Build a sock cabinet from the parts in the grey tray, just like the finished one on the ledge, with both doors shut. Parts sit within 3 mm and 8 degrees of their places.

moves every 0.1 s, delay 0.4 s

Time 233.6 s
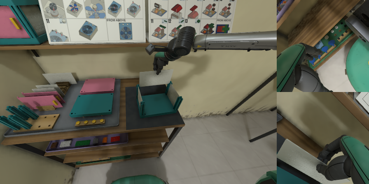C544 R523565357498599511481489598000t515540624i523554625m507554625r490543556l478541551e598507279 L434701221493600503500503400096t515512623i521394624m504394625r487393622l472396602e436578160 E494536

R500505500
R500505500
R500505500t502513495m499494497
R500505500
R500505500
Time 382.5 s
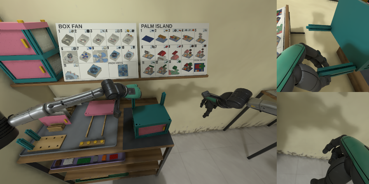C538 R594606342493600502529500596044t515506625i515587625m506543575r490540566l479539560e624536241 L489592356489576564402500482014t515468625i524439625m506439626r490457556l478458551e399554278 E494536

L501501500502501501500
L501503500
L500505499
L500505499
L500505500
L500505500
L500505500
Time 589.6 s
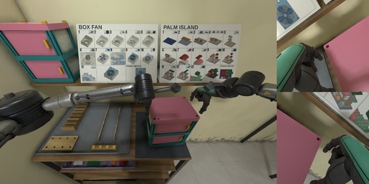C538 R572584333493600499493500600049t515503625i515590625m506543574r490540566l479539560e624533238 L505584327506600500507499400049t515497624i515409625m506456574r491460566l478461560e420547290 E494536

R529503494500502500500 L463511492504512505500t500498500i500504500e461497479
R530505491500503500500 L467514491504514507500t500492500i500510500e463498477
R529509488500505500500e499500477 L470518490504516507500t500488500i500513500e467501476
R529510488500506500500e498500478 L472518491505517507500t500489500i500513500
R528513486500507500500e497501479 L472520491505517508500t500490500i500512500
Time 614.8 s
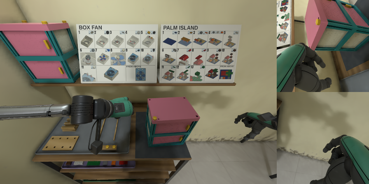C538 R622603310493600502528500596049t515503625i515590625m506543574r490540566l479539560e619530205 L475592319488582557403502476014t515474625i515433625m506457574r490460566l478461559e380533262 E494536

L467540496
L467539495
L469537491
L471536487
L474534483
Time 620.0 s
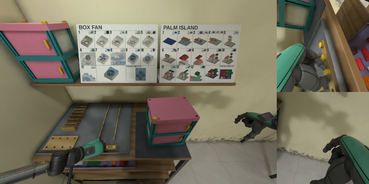C538 R622603310493600502528500596049t515503625i515590625m506543574r490540566l479539560e619530205 L441646308488582556403503476004t514467625i516439626m506456567r490459559l479460554e372554235 E494536

Lm500500502r500500502
hold
hold
L500499500t500495498m500500501r500500501l500501501
L500497500
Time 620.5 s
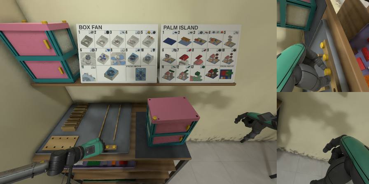C538 R622603310493600502528500596049t515503625i515590625m506543574r490540566l479539560e619530205 L441645308488582556403503476005t515468625i515439626m506456566r490459559l479459553e371553235 E494536

L500495500
L500493500
L500492500
L501490501
L504486503
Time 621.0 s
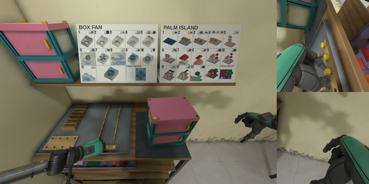C538 R622603310493600502528500596049t515503625i515590625m506543574r490540566l479539560e619530205 L441644308488582556403503476005t514467624i515439626m506456567r490459560l479460554e371552235 E494536

L508481505
L512476509
L516471512
L519468514
L521466514
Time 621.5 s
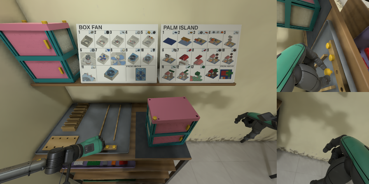C538 R622603310493600502528500596049t515503625i515590625m506543574r490540566l479539560e619530205 L443638309488582556403503476005t514467624i515439626m506456567r490459560l478460554e371549235 E494536

L522465512
L524465511
L526464508500499500500
L528463505501498500500
L529463503e508490522
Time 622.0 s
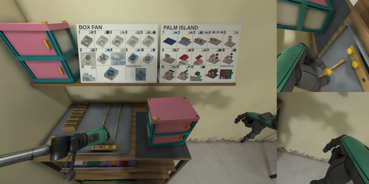C538 R622603310493600502528500596049t515503625i515590625m506543574r490540566l479539560e619530205 L451623315488582556403503476005t514467624i515439626m506456567r490459560l478460554e371544242 E494536

L530463503500498500500
L530462504
L530462504500498500500
L530462503
L531462502501498500500
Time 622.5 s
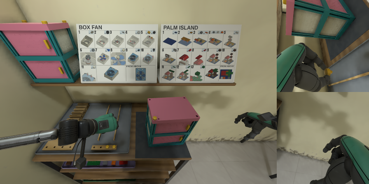C538 R622603310493600502528500596049t515503625i515590625m506543574r490540566l479539560e619530205 L465605318487582556403503474005t514467624i515439626m506456567r490459560l478460554e375539253 E494536

L531463503e523480529
L531465504500499500500
L532471506500499500500
L534477507
L536486510500499500500
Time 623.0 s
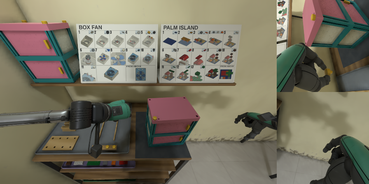C538 R622603310493600502528500596049t515503625i515590625m506543574r490540566l479539560e619530205 L482583320485582556404503471004t514467624i515439626m506456567r490459560l478460554e385532268 E494536

L538493513
L539499514e538497524
L540500514t499495499i501506498e537498521
L540499514t499494499i501507498r500500499e538499518
Re500502500 L540500514t500493498i501508497m500500499l500499499e539502516
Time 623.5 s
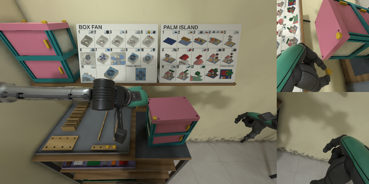C538 R622603310493600502528500596049t515503625i515590625m506543574r490540566l479539560e619530205 L498573323484582555405502469004t514467624i515439626m506456567r490459560l478460554e401526282 E494536

L539498514t501492498m500499498r500499498l500499498e538500513
L539502513t502491497i502508497m500500497r500499498e538503511
L539498514m500500497r500499498l500499498e537502508
L539499515i501508498m500499498r499499498e539502506
L539499515t501492498m500499498
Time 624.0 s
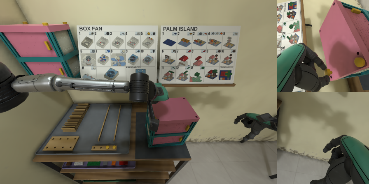C538 R622604310493600502528500596049t515503625i515590625m506543574r490540566l479539560e619531205 L519574331484582555405502469004t513467624i516440625m506456567r490459559l478460554e421526291 E494536

L538503514e539512503
Re500500500 L536501514t502493498i501506498r500500499l500500499e536517501
L533503514
R500500500e500500500 L498500500500500500500t500505502i499495502m500501512r501503510l501503508e499499500
Lt500503502i499498502
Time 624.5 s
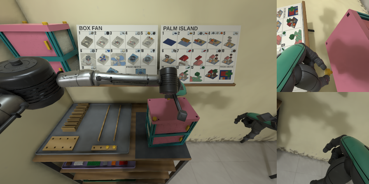C538 R622604310493600502528500596049t515503625i515590625m506543574r490540566l479539560e619531205 L539574338483582555405502469000t514462623i516445624m506455563r490457557l478458552e442528294 E494536

R498500499 Lt500501502
Lt500497501i500503501
Lt500496500i500504500
Lt500499500i500502500
L500500500499499499500t500509500i499492499
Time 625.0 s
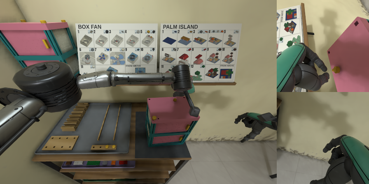C538 R623603310493600502528500596049t515503625i515590625m506543574r490540566l479539560e619530204 L545573339483582554405501469000t515462624i516444625m506456574r490460566l479461559e446529294 E494536

L499499499498497497500t500515500i499486500
L498499497496494494500i499487500
L498499496494491491500
L498499496492489488500
L498498495492489487500
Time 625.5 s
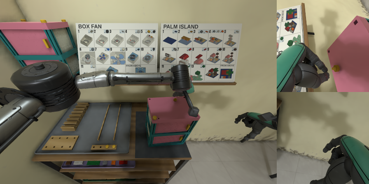C538 R622603310493600502528500596049t515503625i515590625m506543574r490540566l479539560e618530204 L545573339484583553406503467004t515467624i516439625m506456575r490460566l479461559e445529294 E494536

L498499495491489488500
L499499495491488488500
L498500496491488488500
L498499498492488487500
L499499499492488487500
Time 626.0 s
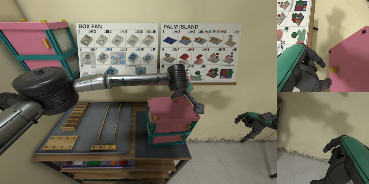C538 R622603310493600502528500596049t515503625i515590625m506543574r490540566l479539560e619530204 L544573336493592539415515450015t515475624i515432626m506456575r490460566l479461559e442534294 E494536

L500499500491488488500
L499500501491488488500e496508500
L499500502491488488500
L499500502492488488500
L500499501492489487500
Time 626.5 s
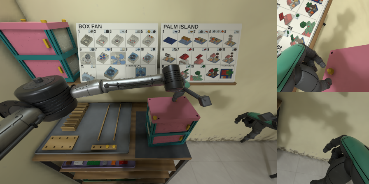C538 R622603310493600502528500596049t515503625i515590625m506543574r490540566l479539560e619530204 L544573334506596526430522432015t515475624i515432626m506456575r490460566l479461559e439540294 E494536

L499501501492489487500
L499500501491488487500
L499500502491488488500
L499501501491488488500
L499502503492488488500
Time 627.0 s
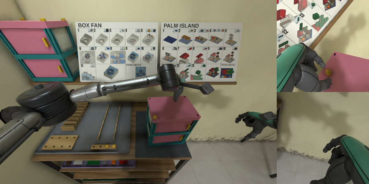C538 R622602310493600502528500596049t515503625i515590625m506543574r490540566l479539560e619530204 L545572335524596513452523416015t515475624i515432626m506456575r490460566l479461559e437545293 E494536

L499502505492488487500
L499503506492488487500
L499503507491488487500
L500504507491489488500e500511496
L500504507492489488500
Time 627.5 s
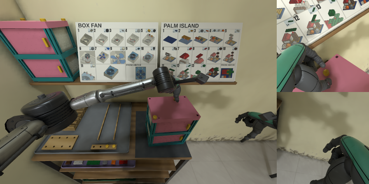C538 R622602310493600502528500596049t515503625i515590625m506543574r490540566l479539560e619530204 L545573336544589505478516404015t515475624i515432626m506456575r490460566l479461559e436552291 E494536

L500504507494491491500
L499505506495493493500
L500504505
L500503503
L500502501
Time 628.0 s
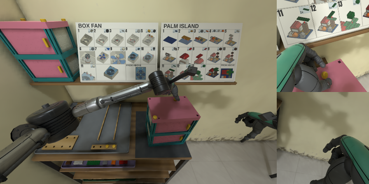C538 R622603310493600502528500596049t515503625i515590625m506543574r490540566l479539560e619530204 L545575339560580503499505400015t515475624i515432626m506456575r490460566l479461559e436559289 E494536

L500501500
hold
hold
hold
L500501500500499499500
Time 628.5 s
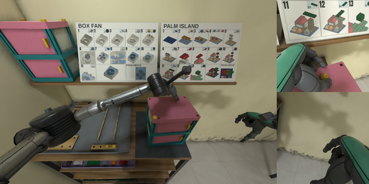C538 R622603310493600502528500596049t515503625i515590625m506543574r490540566l479539560e619530204 L546576341564577503503502400015t515475624i515432626m506456575r490460566l479461559e436561289 E494536

L499504500
L499506500
L499505500
L500504500
L500504500
L500504500
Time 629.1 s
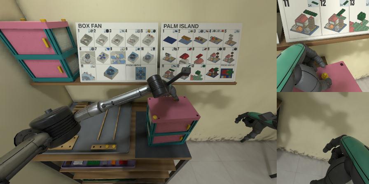C538 R622603310493600502528500596049t515503625i515590625m506543574r490540566l479539560e619530204 L545578341564577504504502400015t515475624i515432626m506456575r490460566l479461559e436562288 E494536

L500504500
L500504500
L500504500
L499504500
hold
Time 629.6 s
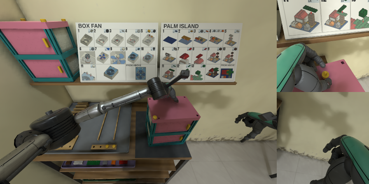C538 R622603310493600502528500596049t515503625i515590625m506543574r490540566l479539560e619530204 L545580341564577504504502400015t515475624i515432626m506456575r490460566l479461559e436563288 E494536

hold
L500500500
hold
Lt499495500i500505500
L500501500
Lt499495500i500506500
Lt499496500i500506500
L500501500t499496500i501506500
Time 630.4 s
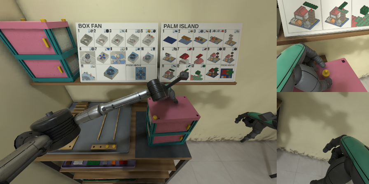C538 R622603310493600502528500596049t515503625i515590625m506543574r490540566l479539560e619530204 L545581341564576504504502400015t516475624i515432626m506456575r490460566l479461559e436564287 E494536

Lt499495500
Lt499496498i501505498m500500499r500500499
Lt500493497i501508497m500500497r500500497l500499498
Ll501500497
Lt499491498i501508498m500500497r500500497l501500497
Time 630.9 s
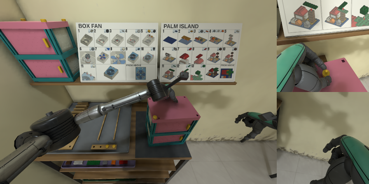C538 R622603310493600502528500596049t515503625i515590625m506543574r490540566l479539560e619530204 L545581341564576504504502400006t516470625i516440626m506456575r490460566l479461559e436564288 E494536

Lm500500497r500500497l500500498
Lm500500497l500500498
Lm500500497r500500497l500500498
hold
L501500501m500500497r499499498l500499498
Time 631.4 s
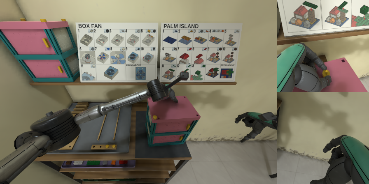C538 R622603310493600502528500596049t515503625i515590625m506543574r490540566l479539560e619530204 L545581341564576504504502400006t516469624i516441626m506456571r491460563l480461556e436564287 E494536

L501498501
hold
L500497500t501494499i501505499m500500499r500499499l500499499
L500496499t502495499r500499500l500499500
Lm500500501l500500501
L500498500r500500501
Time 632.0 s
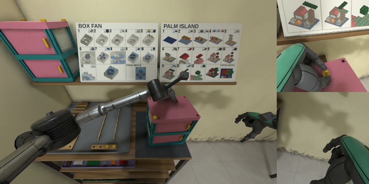C538 R622603310493600502528500596049t515503625i515590625m506543574r490540566l479539560e619530204 L545581341564577504504502400006t515469624i516441626m507456566r490459559l479460553e436563288 E494536

Lm500501502r500500501l500501502
hold
hold
L499499498500501502500
L498498496500502506500
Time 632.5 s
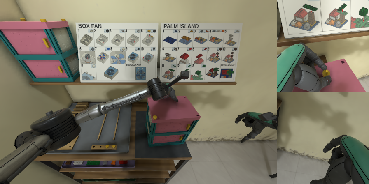C538 R622603310493600502528500596049t515503625i515590625m506543574r490540566l479539560e619530204 L545580341564577504504502400006t516469625i516440626m507456567r490459560l478460554e436563288 E494536

L497497494500504511500e502484506
L496496492500505515500
L495496491500506517500
L496497491501507517500
L496497492502508517500
L497497492503509516500
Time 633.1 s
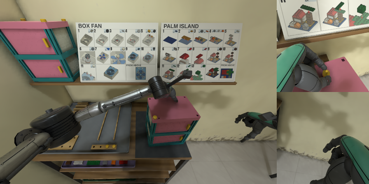C538 R622603310493600502528500596049t515503625i515590625m506543574r490540566l479539560e619530204 L544579339553585501499502400006t516469625i516440626m507457568r490459560l478460555e437558290 E494536

L498498493503509515500
L499499493504510515500e509482504
L499499493504510516500e508476504
L498499493504510516500e507471504
L498499493504510515500e507471503
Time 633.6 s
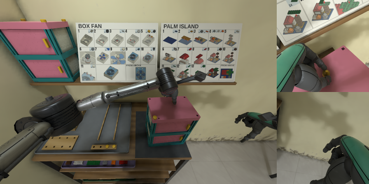C538 R622603310493600502528500596049t515503625i515590625m506543574r490540566l479539560e619530204 L541579335527596499484504401006t516469625i516440626m507457568r490459560l478460555e441550292 E494536

L498499494504510515500e508477501
L498499494504510515500
L499499493505510515500
L499501493506510514500
L499500494507510514500
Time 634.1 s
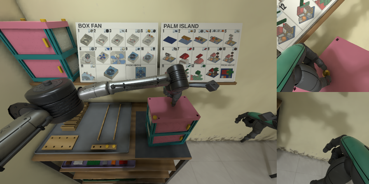C538 R622602310493600502528500596049t515503625i515590625m506543574r490540566l479539560e619530204 L539579331500600504465504406006t516469625i516440626m507457568r490459560l478460555e445536294 E494536

L499501494508509514500
L500501494510509513500
L501502494510509512500e508497499
L500501495510509512500e507503499
L500502495510509513500e507508499
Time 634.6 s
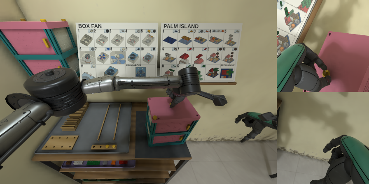C538 R622603310493600502528500596049t515503625i515590625m506543574r490540566l479539560e619530204 L538579329478596516450503413006t516469625i516440626m507457568r490459560l478460555e450531293 E494536

L500501495511509513500e506508499
L499504495510509512500e505510499
L499502495510510512500e504510499
L499501495510509512500e504509499
L499504495510509512500e504511499
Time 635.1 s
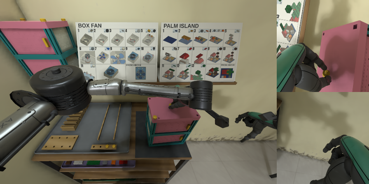C538 R622602310493600502528500596049t515503625i515590625m506543574r490540566l479539560e619530204 L537579327461583540434505425006t516469625i516440626m507457568r490459560l478460555e455532293 E494536

L499502496508507509500e502509499
L500501498505505506500e502505499
R500500500 L500501499503502503500e501503500
hold
hold
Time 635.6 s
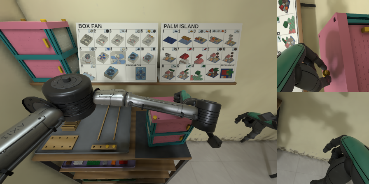C538 R622603310493600502528500596049t515503625i515590625m506543574r490540566l479539560e619530204 L537580326454567558423503436006t516469625i516440626m507457568r490459560l478460555e456538292 E494536

hold
hold
L500501499e500505500
L500502499e499509499
L499503500e499511499
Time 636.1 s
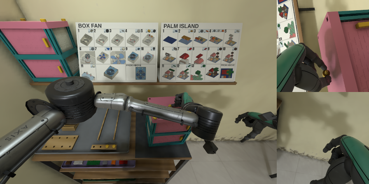C538 R622603310493600502528500596049t515503625i515590625m506543574r490540566l479539560e619530204 L537580325453563562421502438006t516469625i516440626m507457568r490459560l478460555e456538292 E494536

L499502501e499509499
L499504500e499511499
L500502500e500510499
L500502500e500510499
L500503500e500510499
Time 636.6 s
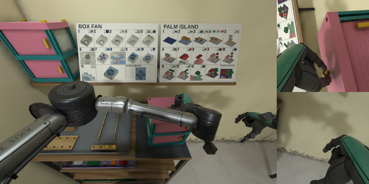C538 R622603310493600502528500596049t515503625i515590625m506543574r490540566l479539560e619530204 L537581325453563562421502438006t516469625i516440626m507457568r490459560l478460555e456542292 E494536

L500499500e500496500
hold
Lt500496499i500504498r500500501
Lt499496499
Li500504499
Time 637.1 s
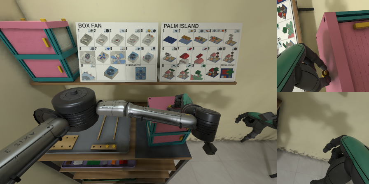C538 R622602310493600502528500596049t515503625i515590625m506543574r490540566l479539560e619530204 L537582325453563562421502438002t515467624i516443626m507457568r490459560l478460555e456545291 E494536

hold
Lt500498500i500502500
Lt501500500i500500499
Lt501501500i500499499
Lt501502500i500498500
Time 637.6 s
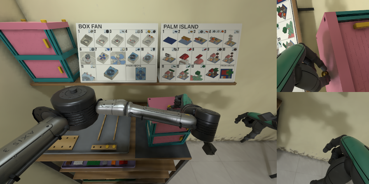C538 R622603310493600502528500596049t515503625i515590625m506543574r490540566l479539560e619530204 L537582325453563562421502438002t515467624i516443626m507456568r490459561l478460555e456544292 E494536

Lt500502500i500498500
Lt500503500i500497500
Lt499504500i499494500m500500502r500501502l500500502
Li499494500r500501504l500501503
Lt500501500m500500502l500501503
